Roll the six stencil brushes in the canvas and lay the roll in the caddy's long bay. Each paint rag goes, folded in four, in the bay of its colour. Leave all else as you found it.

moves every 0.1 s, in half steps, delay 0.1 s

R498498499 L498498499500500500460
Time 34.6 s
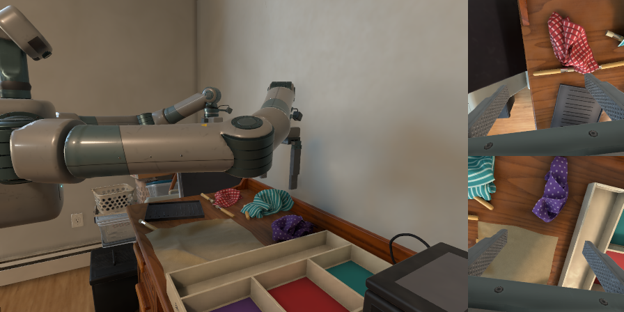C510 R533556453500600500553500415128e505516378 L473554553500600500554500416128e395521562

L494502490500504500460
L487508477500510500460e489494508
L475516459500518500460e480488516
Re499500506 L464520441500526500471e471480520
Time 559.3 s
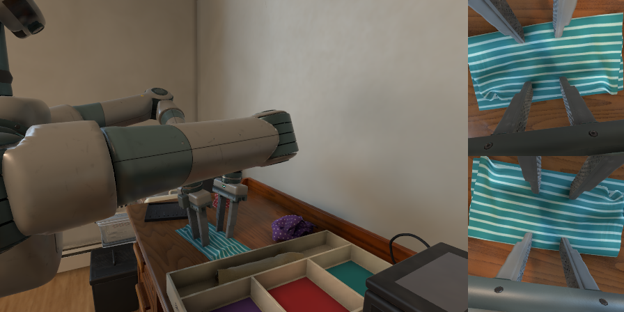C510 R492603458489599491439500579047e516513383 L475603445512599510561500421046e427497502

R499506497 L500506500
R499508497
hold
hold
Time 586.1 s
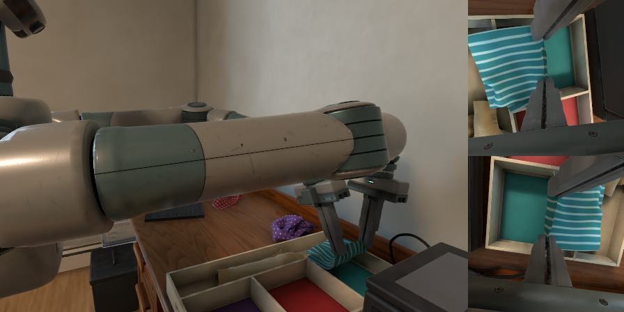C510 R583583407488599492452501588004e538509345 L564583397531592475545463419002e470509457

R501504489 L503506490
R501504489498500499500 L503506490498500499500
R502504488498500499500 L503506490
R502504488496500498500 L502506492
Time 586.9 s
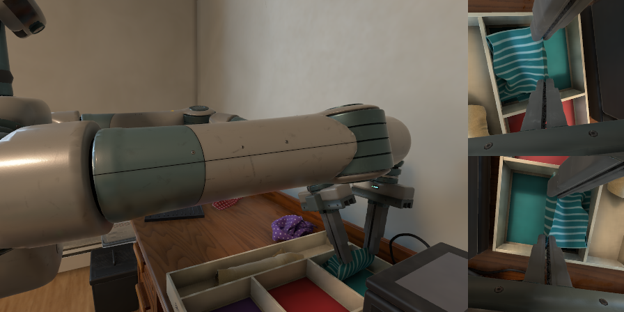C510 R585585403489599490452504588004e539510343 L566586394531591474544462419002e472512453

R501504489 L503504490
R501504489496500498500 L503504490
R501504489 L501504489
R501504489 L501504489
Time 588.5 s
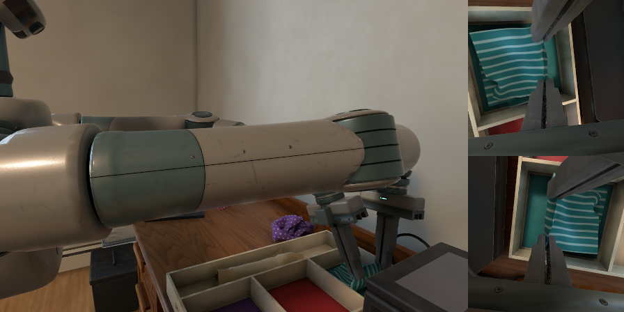C510 R589590395492598484453510587004e540512340 L570591386532591473544460420002e475516446

R503504490 L503504490
R501504489498500499500 L503504490
R501506489496500498500 L503506490499500497500
R501506489 L503506490
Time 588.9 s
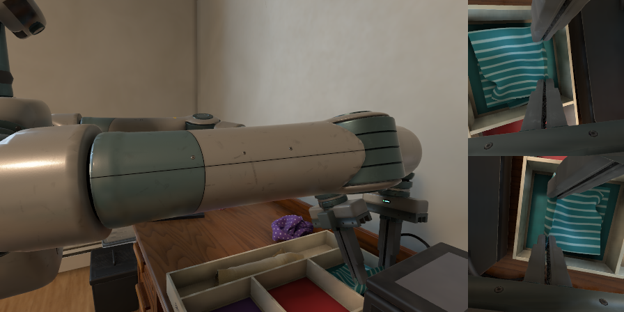C510 R590591393493598483453512587004e540512340 L571592384532591473544460420002e475517443

R500506491 L503506490
R503506490498500499500 L503506490498500499500
R501508489 L501506489
R502508492497500496500 L500506491
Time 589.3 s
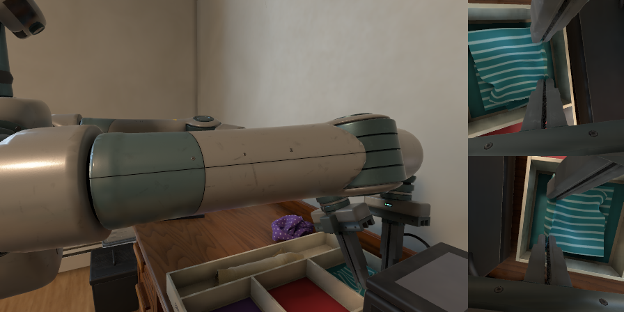C510 R591593391493598482453513587004e540513339 L573594382533590472544459420002e476519441

R502508492 L502506492
R502506492 L502506492498500499500
R500506491498500499500 L502506492
R500506491 L502506492
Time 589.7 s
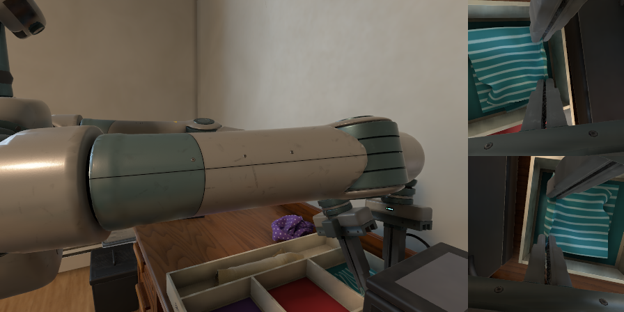C510 R592594390495598481453515587004e540514339 L573595381533590471544459420002e476520440

R499504493 L501506494
R500502496498502499500 L498502495
hold
hold
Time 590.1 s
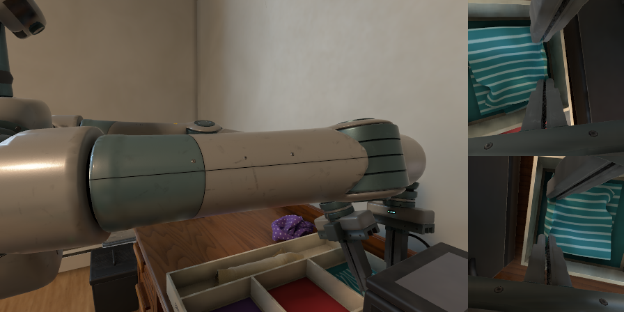C510 R592596389495598480453516587004e540515339 L574596379533590471544458420002e477521438

hold
R496496500500500500514 L497498501498500499515
R496496500500500500513
hold
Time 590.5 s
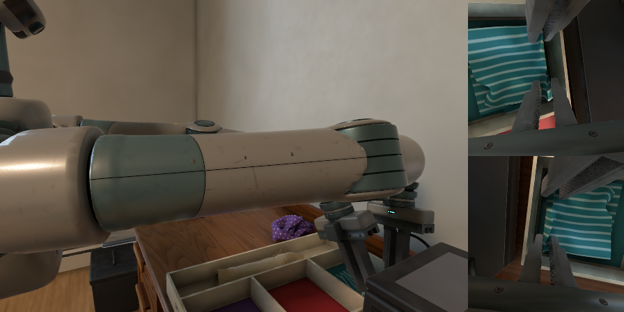C510 R592596389495598480453516587017e540515339 L574596379533590471544458421017e477522438

hold
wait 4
R499490497 L498490499
R502480496 L499480497
R502468496 L498466495
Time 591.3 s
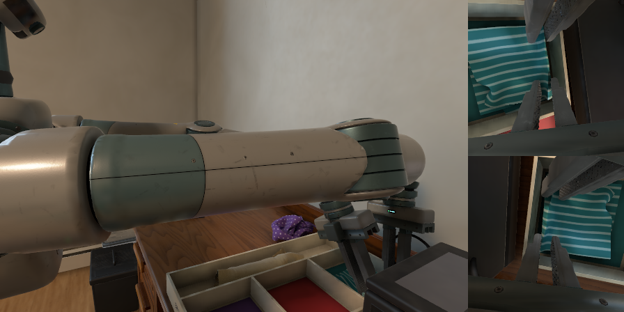C510 R593594389495598480453516587017e540514339 L574595379533590471544458421017e477521438

R498458499502498501500 L496456498
R495448502504498502500 L495448502e498466499
R494442503505500503500 L493442505e499464502
R492440511505500503500 L486442508
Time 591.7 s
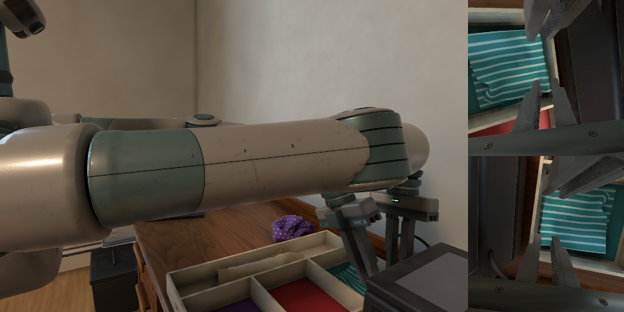C510 R593587389494598481452514587017e540511338 L574588379534589471544458421017e477517439

R490444518507500504500 L479444514
R488448526507500504500 L473448520
R489452528 L471452523502502501500
R485456531505500503500 L469456524
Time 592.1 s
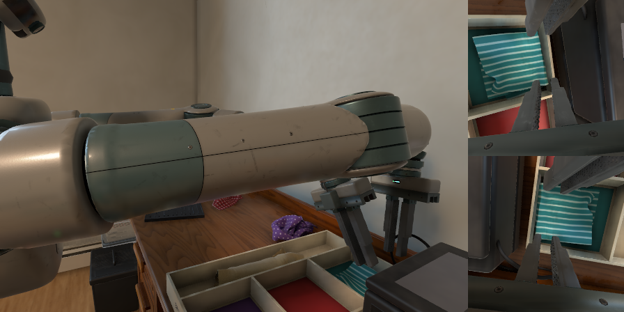C510 R592576393492599486452509587017e539505339 L570577382534590471543458420017e474508445

R481460535505500503500 L469458527504500502500
R477462538505500503500 L467462532e484468533
R474464543505500503500 L466464534504500502500
R472466546505500503500 L463468539
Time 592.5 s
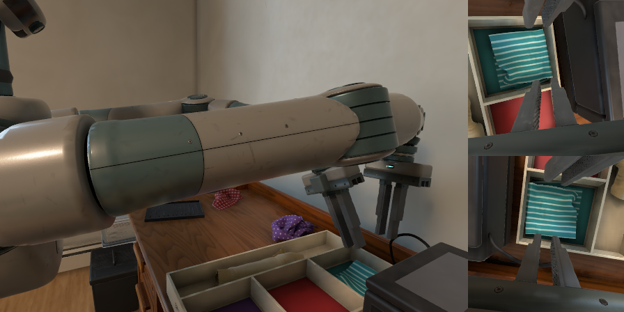C510 R588570400490599489452505588017e538503344 L565570387533590473544460420017e471502452

R473470549505500503500 L462468541504500502500
R474476547 L462474541
R476480544504500502500 L464478540503500504500
R479486534504500502500 L471486532
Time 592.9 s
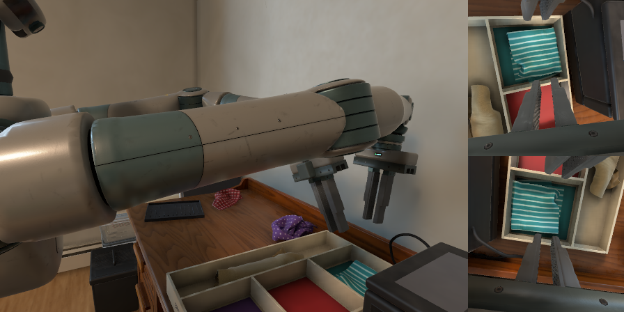C510 R585565408488599491452502588017e536501349 L559566394532591474544461419017e467498458

R482490524 L478490524
hold
hold
R496498500
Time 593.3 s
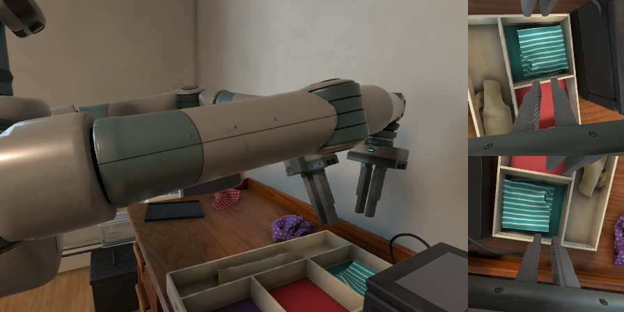C510 R583564412487599493452500588017e534501353 L556564398531592475544462419017e465496463

hold
hold
L487494516503502499523e493492508
L476490535505506498500
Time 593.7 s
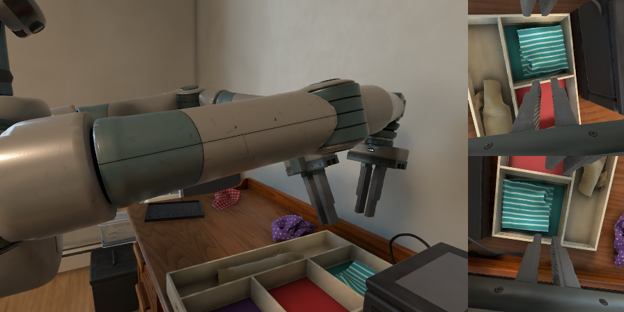C510 R583564412487599493452500588017e534501353 L556564398531592475544463418019e464496463

L465480560508508498500
L458476577510510499500
L455474587514512499500e457480554
L455478587517516498500e457478549
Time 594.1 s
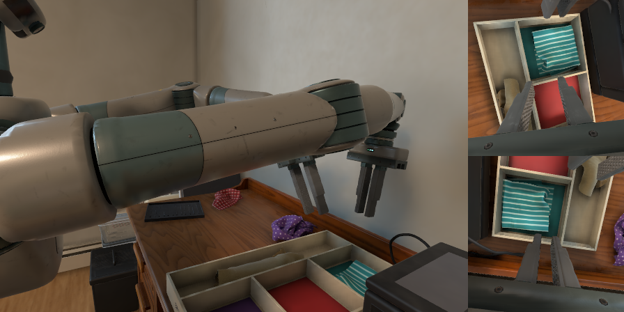C510 R583564412487599493452500588017e534501353 L550561409531592478540466415040e459493470

L461484579517522498500
L468494571519530499500
L478500565520536497500
L482502561522538498500
